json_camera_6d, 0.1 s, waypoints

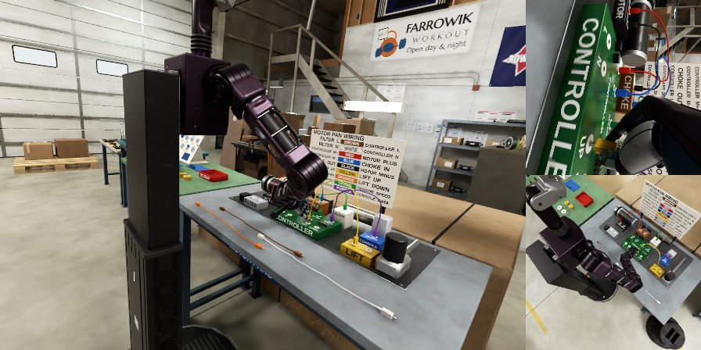R 182 173 1026, 69 70 18, 6 -31 95, 2, tips 12 29 104, 13 50 106, 5 38 53, -9 36 48, -19 34 44. Base. Camera 463, 8 -97 -24
{"arm": {"position": [0.182, 0.173, 1.026], "rotation": [-0.716, 0.647, 0.262, 0.064, -0.313, 0.947], "gripper": 0.002, "thumb": [0.012, 0.029, 0.104], "index": [0.013, 0.050, 0.106], "middle": [0.005, 0.038, 0.053], "ring": [-0.009, 0.036, 0.048], "little": [-0.019, 0.034, 0.044]}, "base": [0.000, 0.000, 0.000]}

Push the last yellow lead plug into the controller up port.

{"arm": {"position": [0.182, 0.175, 1.027], "rotation": [-0.718, 0.646, 0.261, 0.064, -0.312, 0.948], "gripper": 0.000, "thumb": [0.016, 0.043, 0.100], "index": [0.015, 0.036, 0.101], "middle": [0.005, 0.038, 0.052], "ring": [-0.009, 0.037, 0.047], "little": [-0.019, 0.035, 0.043]}, "base": [0.000, 0.000, 0.000]}
